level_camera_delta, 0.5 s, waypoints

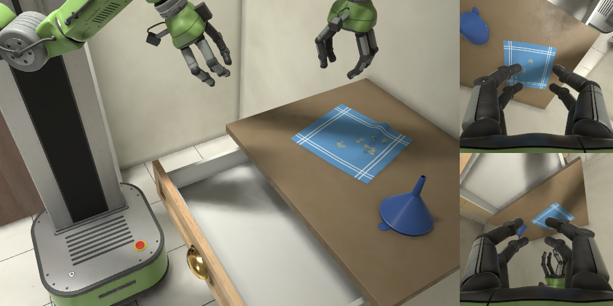R -22 443 746, 53 85 -2, 7 -3 100, 34, tips 18 -28 146, 18 22 145, -18 22 145, -18 -22 145. L 250 461 798, -1 100 0, -78 -1 63, 49, tips 18 33 147, 18 -32 147, -18 -32 147, -18 32 146. Camera 1544, 0 67 74, 100 0 0

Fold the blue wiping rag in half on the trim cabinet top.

R511500529497488494508t500499500i500507502m500507502r500493502 L525492490500514499501t500499500i500499500m500499500r500501501
